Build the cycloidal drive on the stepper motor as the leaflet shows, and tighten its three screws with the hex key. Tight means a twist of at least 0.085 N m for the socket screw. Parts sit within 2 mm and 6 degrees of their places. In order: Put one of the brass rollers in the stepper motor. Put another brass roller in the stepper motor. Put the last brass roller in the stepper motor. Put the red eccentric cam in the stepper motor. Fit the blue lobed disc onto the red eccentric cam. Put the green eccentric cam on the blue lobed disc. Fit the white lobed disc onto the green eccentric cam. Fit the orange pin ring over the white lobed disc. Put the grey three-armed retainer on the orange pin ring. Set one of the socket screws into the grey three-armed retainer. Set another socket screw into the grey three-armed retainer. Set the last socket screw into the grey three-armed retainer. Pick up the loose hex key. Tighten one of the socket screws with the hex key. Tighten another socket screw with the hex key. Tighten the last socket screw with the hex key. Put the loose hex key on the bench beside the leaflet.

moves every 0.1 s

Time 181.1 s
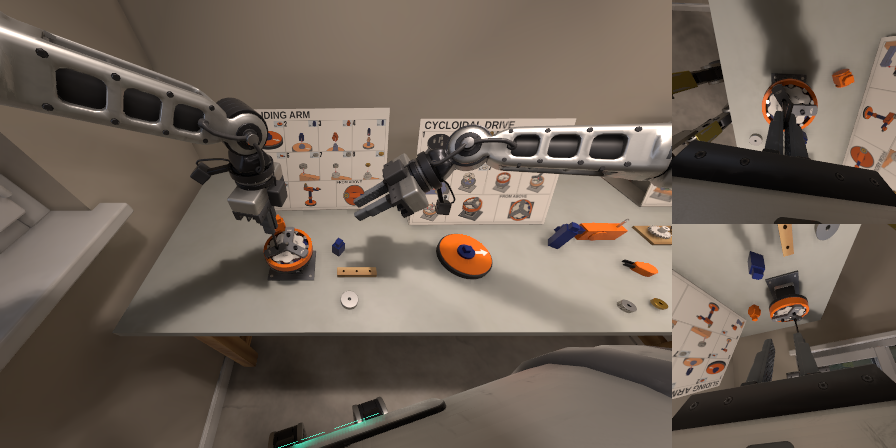C548 R505580329423564501499500400028e606527290 L460589323499600500530500596005e416497280 E486549

L500500500500553500500
L500500500500553500500
L500500500500553500500
L500500500500553500500
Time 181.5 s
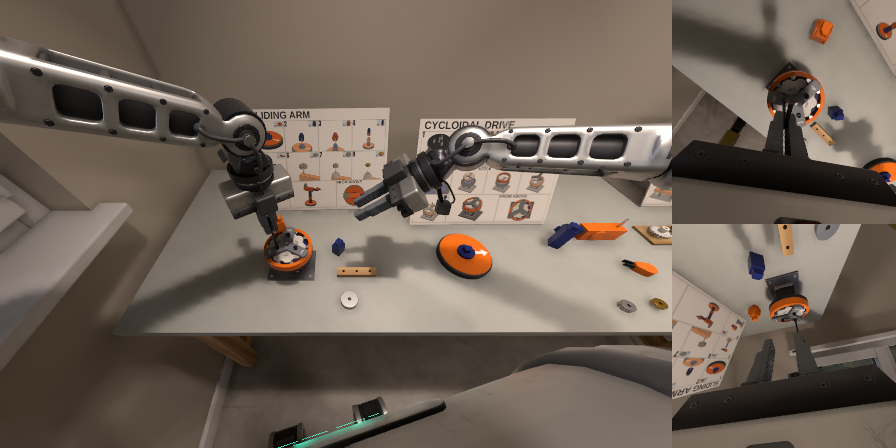C548 R505580329423564501499500400028e606527290 L460589323499600501589500545005e411502281 E486549

L500500500500553499500
L500500500500553499500
L500500500500553499500
L500500500500553500500e496507500
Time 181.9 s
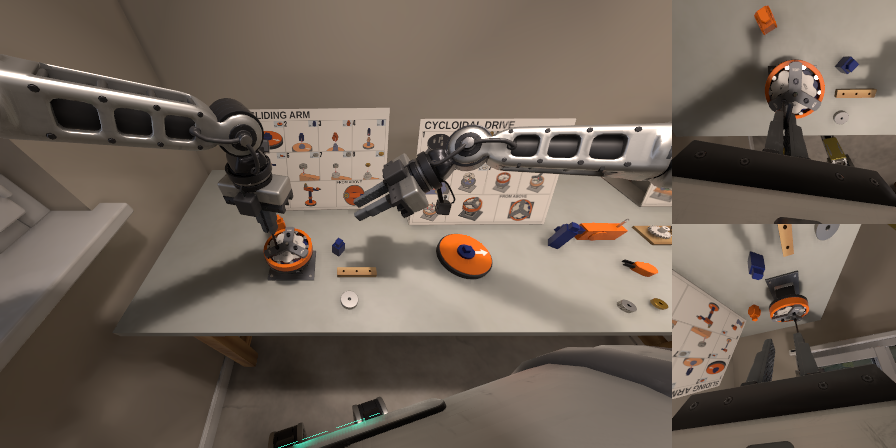C548 R505580329423564501499500400028e606527290 L460589323500600501594500467005e408507281 E486549

L501500500500553500500
L500500500500553499500
L500500501500553499500
L501500500500553499500
